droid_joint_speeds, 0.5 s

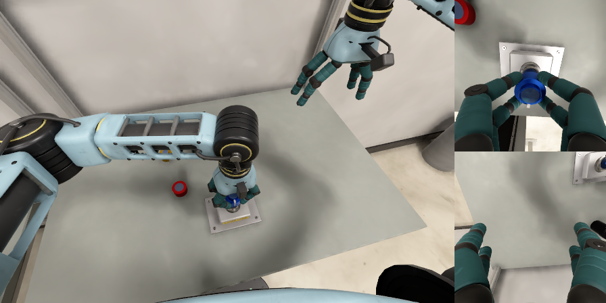R joints 105 56 -83 100 -78 107 133, 463 -261 278, 0 0 -100, -5 100 0, 112, tips 19 -66 131, 19 66 131, -19 66 131, -19 -66 131. L joints 78 11 -86 112 -100 96 22, 320 -42 104, 0 0 -100, 21 -98 0, 18, tips 20 17 130, 19 -18 130, -19 -18 130, -19 18 130. Torso joints 716. Base. Camera 127 -9 556, 58 -6 -81, -10 -100 0

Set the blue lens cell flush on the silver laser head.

[0.00, 0.00, 0.00, 0.00, 0.00, 0.00, 0.00, 0.00, 0.000, 0.000, 0.000, 0.000, 0.000, 0.000, 0.000, 0.000, 0.000, 0.000, 0.000, 0.000, 0.00, 0.01, 0.00, 0.01, 0.00, 0.00, 0.00, 0.98, -0.002, 0.003, 0.003, 0.002, 0.000, 0.000, 0.002, 0.000, 0.000, 0.002, 0.000, 0.002, 0.000, 0.000, 0.000, 0.000]
